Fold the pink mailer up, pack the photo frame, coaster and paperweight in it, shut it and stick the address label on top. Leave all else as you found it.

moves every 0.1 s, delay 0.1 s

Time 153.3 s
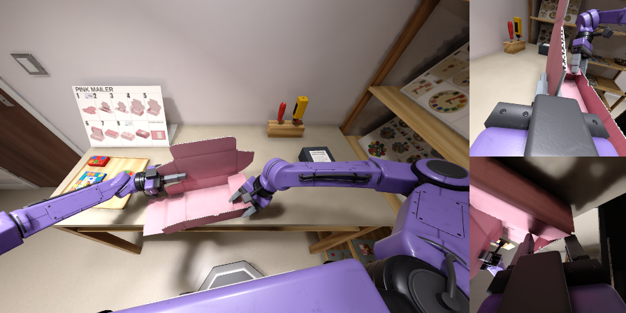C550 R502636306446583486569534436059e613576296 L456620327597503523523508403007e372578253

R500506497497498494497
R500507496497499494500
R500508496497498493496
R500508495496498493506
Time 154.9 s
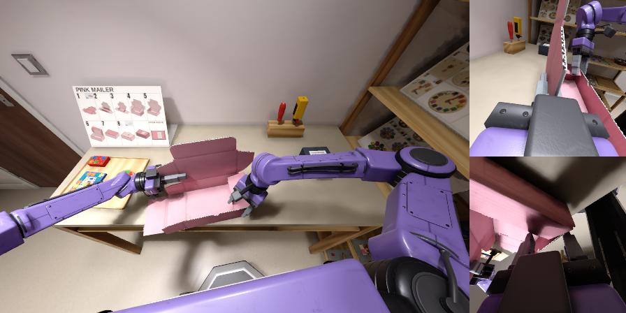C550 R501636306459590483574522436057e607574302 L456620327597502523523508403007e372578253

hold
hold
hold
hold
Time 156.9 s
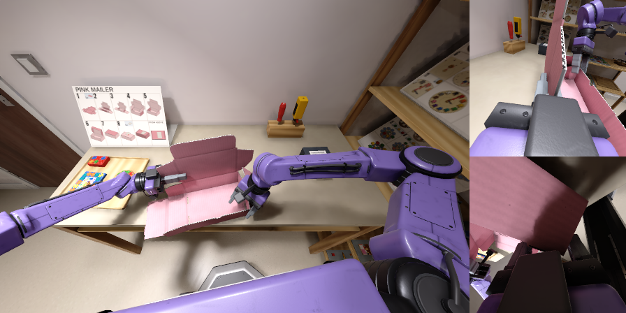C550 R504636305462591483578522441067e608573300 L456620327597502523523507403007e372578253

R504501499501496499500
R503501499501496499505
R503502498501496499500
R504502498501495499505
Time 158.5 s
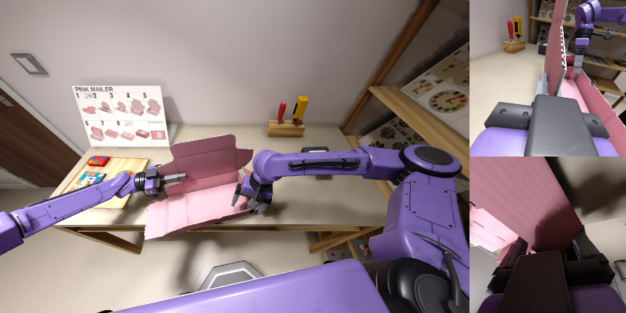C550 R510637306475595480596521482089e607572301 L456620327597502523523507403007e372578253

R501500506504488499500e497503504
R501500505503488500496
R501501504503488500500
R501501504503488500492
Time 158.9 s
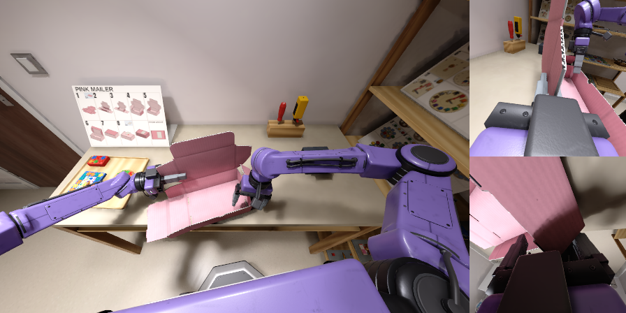C550 R510637307479596481598521498086e606573302 L456620327597503524523507403007e372578253

R500501504503490500500
R499500504503493500495
R498500503502495500500
R498500503502496500496
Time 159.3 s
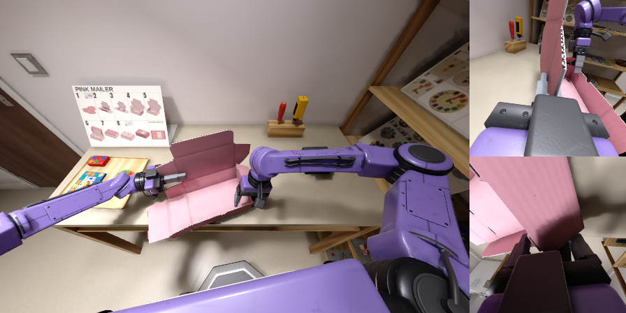C550 R510637308481597482597521509076e605573303 L456620327597503524524507403007e372578252

R498499502501496500500
R497499501501496500496
R497499501501496500500
R497500501502497500497
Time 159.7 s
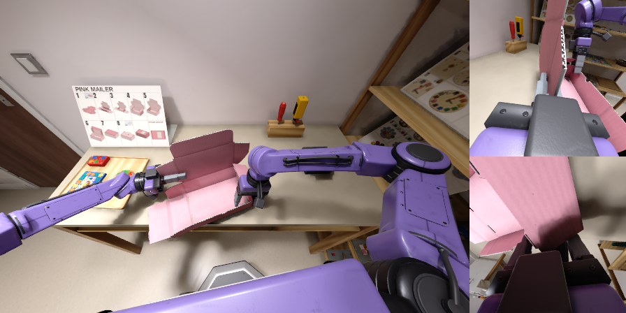C550 R510637308482597483597521514069e604573304 L456620327597503525525508403007e372578252

R497500501502497500500
R497500500501497500497
R497500500501497501500
R496500500501497501500
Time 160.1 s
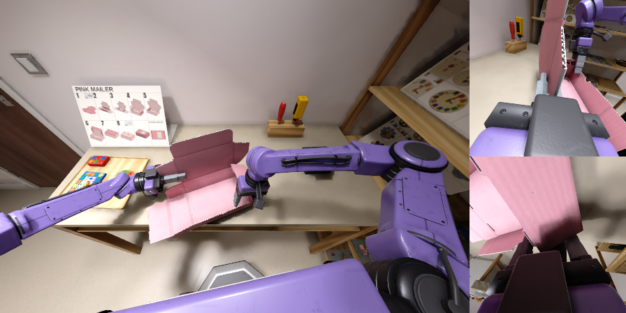C550 R509637308482597484596520517064e603572304 L456620327597503525524508403007e372578252

hold
hold
R498500501
hold
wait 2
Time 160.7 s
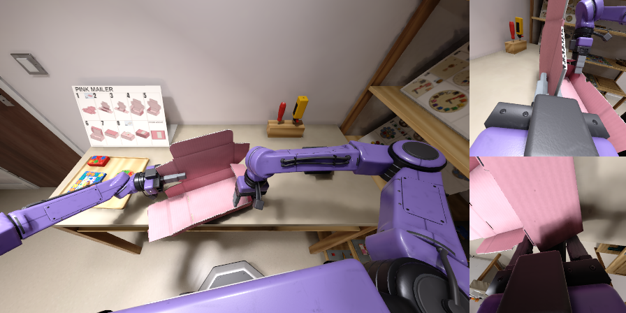C550 R508637309482597485596521519064e602572305 L456620327597503525524508403007e372578252

R500500500500500500504
hold
R502500500499501500500
R503500500499501500504
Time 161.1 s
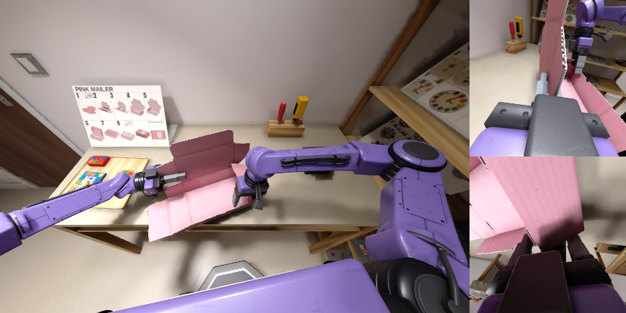C550 R509636308482597485596520518068e603572305 L456620327597503524524508403007e372578252

R503499500500502500500
R502499499500502500503
R502498499500502500500
R502499499500502500500
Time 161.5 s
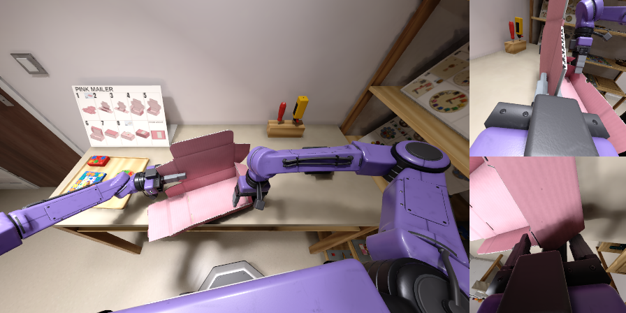C550 R509636308482597485597521515075e604572304 L456620327597503524524508403007e372578252

R502497499
R501495499
R501492499e502500499
R501491498500500500505
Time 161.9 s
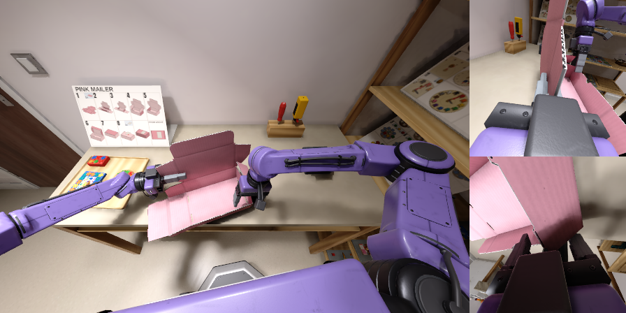C550 R510635308481597485597521514075e605571303 L456620327597502524524508403007e372578253

R501491497
R502492496500499499500
R503492495500498498497
R503492494501498497500
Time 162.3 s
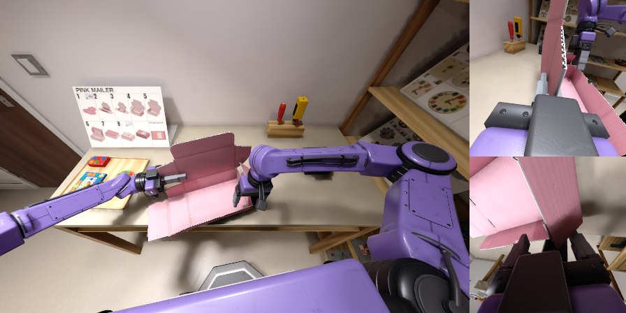C550 R511632306483597485597520515077e605571303 L456620327597502523523508403007e372578253

R503492491501498496500
R503491490501497496500 L501501500
R502492489500497495500 L501500501500500499500
R501494490500497495500 L500499502
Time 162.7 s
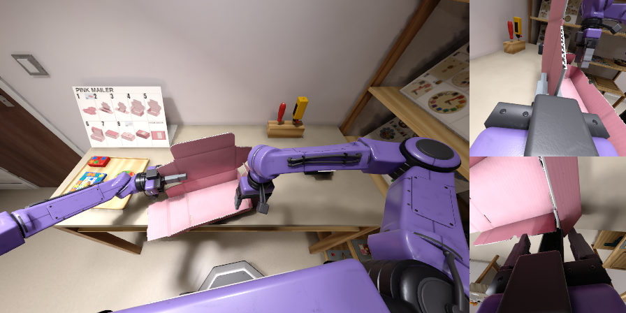C550 R512629303488598486597515518078e604568304 L457621327597502523523507403007e372578253

R499496492501498496505 L499498503501500498500
R497497495501498497500 L499498504501500498500
R492498496501499497500 L499498504501500498500
R487500496501499497497e480497511 L499499505
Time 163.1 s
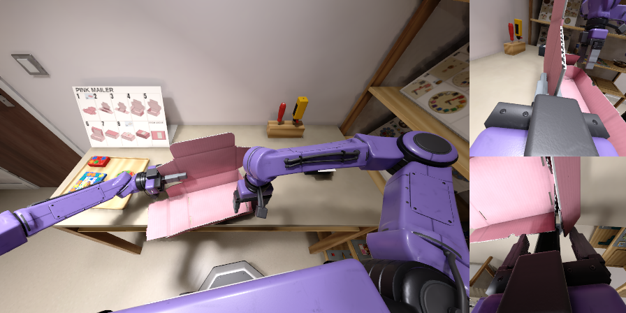C550 R510628300493599487597510521083e600565306 L456620328597500523523507403007e373579254

R480501495501500497500 L498499505
R475500494501500498500 L498499505501500499500
R471499493501500498500e466495516 L498498505
R470500493501499498500 L499500505
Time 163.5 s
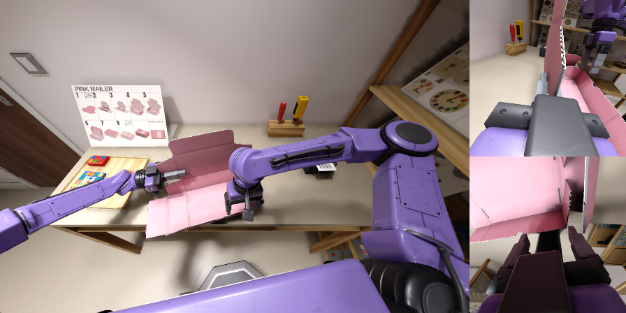C550 R502627298497599488598506521080e589562311 L456619330597499523523507403007e373578255

R470501493501499498500 L499500505
R471502495502500498500 L498501506500500500500
R470502495e464497507 L498499507
R470502496502500499500 L498499508
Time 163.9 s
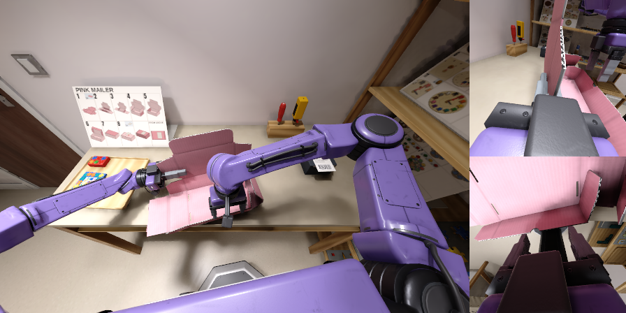C550 R491629296500599490598502522080e575561315 L455620332597499523523507403007e374579257

R472502497501500499500 L498500507
R476500499501499499500e471499503 L498500507
R480500500501500499500 L498500507
R483500500 L498499507
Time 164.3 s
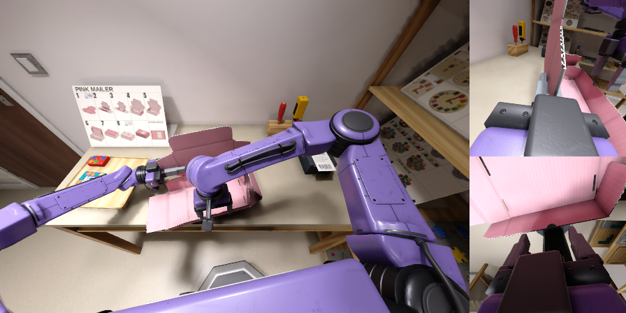C550 R482629295502600491598500522080e564560317 L454620335597499523523507403007e375579259

R486502501 L499500507
R487501501 L498500507
R488501502e489505500 L498500507
R488502501 L498499508
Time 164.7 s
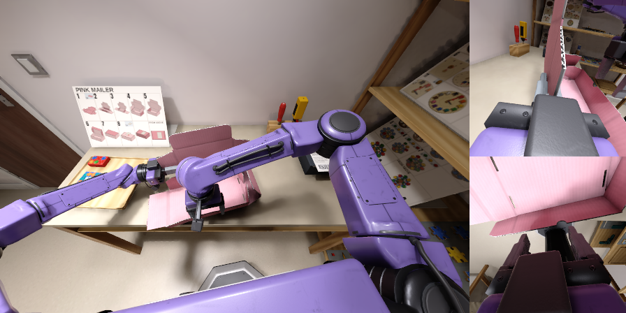C550 R476629296502600491598500522080e558560317 L454620337597499523523507403007e376579261

R489502501 L498499508
R490502501 L497499508
R492503501 L497500507
R493503501 L498500507
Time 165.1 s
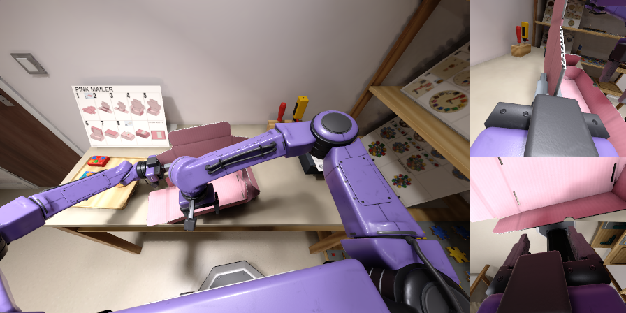C550 R473630296502600491598500522080e555561317 L453619340597499523523507403007e377580262

R493503501 L499500507
R494502501 L499500506
hold
hold
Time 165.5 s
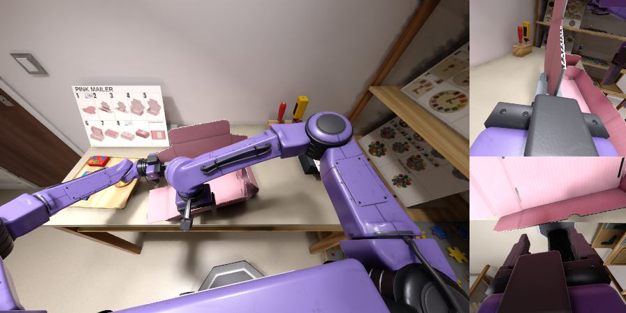C550 R470631297502600491598500522080e553561316 L452619342597499523523507403007e378580264

R500500500
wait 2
R507499499500497500504 L500500500500500500500
R515498497500494500503e514502502 L501501500
R522498497501492500500
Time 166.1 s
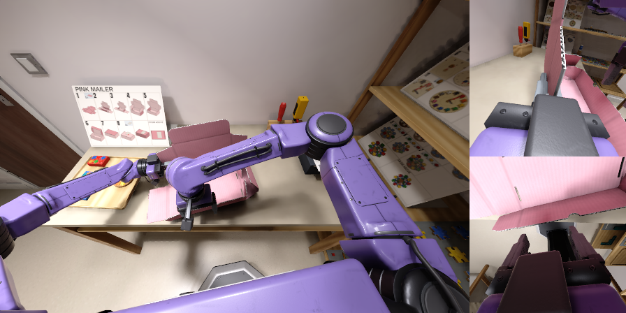C550 R473631296502600492597500525083e555562317 L452619343597500523523507403007e379580264

R526498497501491500500 L501501500500500501500
R528498497500490500500e525501500
R529497497500489500503
R531497498500488500500e530503498 L500500499
